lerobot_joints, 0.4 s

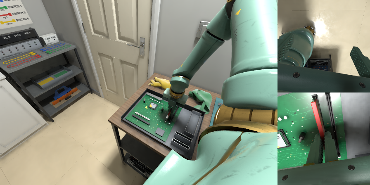R joints -32 130 -23 119 -87 22 100, 299 -464 58, 0 0 -100, -97 -24 0, 6. L joints 53 127 -63 127 127 -80 -64, 221 520 218, 1 0 -100, 100 0 1, 110. Torso joints 345. Base. Head -43 43. Camera 124 -56 567, 53 -50 -68, -68 -73 0
{"right_j1.pos": -31.7, "right_j2.pos": 129.7, "right_j3.pos": -22.6, "right_j4.pos": 119.3, "right_j5.pos": -87.0, "right_j6.pos": 21.6, "right_j7.pos": 100.2, "right_grip.pos": 5, "left_j1.pos": 52.9, "left_j2.pos": 126.9, "left_j3.pos": -63.0, "left_j4.pos": 127.0, "left_j5.pos": 127.0, "left_j6.pos": -79.7, "left_j7.pos": -63.6, "left_grip.pos": 100, "t1.pos": 344.7, "forward.pos": 0.0, "left.pos": 0.0, "turn_left.pos": 0.0, "pan.pos": -43.1, "tilt.pos": 42.9}

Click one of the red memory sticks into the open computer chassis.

{"right_j1.pos": -33.3, "right_j2.pos": 129.5, "right_j3.pos": -22.0, "right_j4.pos": 118.5, "right_j5.pos": -87.8, "right_j6.pos": 21.1, "right_j7.pos": 101.2, "right_grip.pos": 0, "left_j1.pos": 52.8, "left_j2.pos": 126.9, "left_j3.pos": -62.7, "left_j4.pos": 127.2, "left_j5.pos": 127.1, "left_j6.pos": -79.8, "left_j7.pos": -63.3, "left_grip.pos": 100, "t1.pos": 344.5, "forward.pos": 0.0, "left.pos": 0.0, "turn_left.pos": 0.0, "pan.pos": -43.0, "tilt.pos": 42.9}
